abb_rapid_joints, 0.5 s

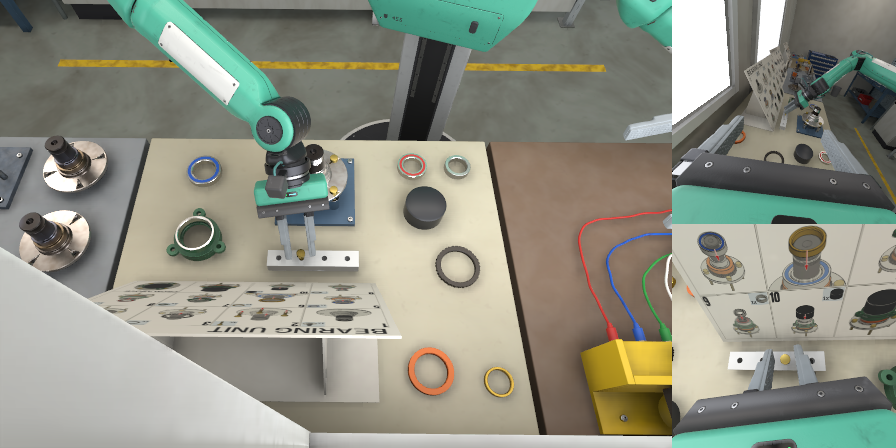R joints 100 37 -115 112 -126 46 65, 637 -89 62, 55 30 -78, 47 -88 -1, 28. L joints 14 66 12 118 -55 62 -36, 502 320 306, 40 -89 -24, -91 -41 3, 110. Torso joints 604. Camera 891 64 717, -43 -15 -89, -34 94 0
T_ROB_R: MoveAbsJ [100.1,37.3,-114.7,111.8,-126.4,46.1,65.2], vmax, fine, tool0;
T_ROB_R: g_MoveTo 28.2;
T_ROB_L: MoveAbsJ [14.4,66.0,11.9,117.9,-54.6,61.8,-36.1], vmax, fine, tool0;
T_ROB_L: g_MoveTo 110.0;
Set_torso [603.6];

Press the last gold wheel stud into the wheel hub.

T_ROB_R: MoveAbsJ [99.2,37.4,-114.5,111.7,-127.4,46.1,65.4], vmax, fine, tool0;
T_ROB_L: MoveAbsJ [14.2,65.9,12.0,118.0,-54.6,61.8,-36.2], vmax, fine, tool0;
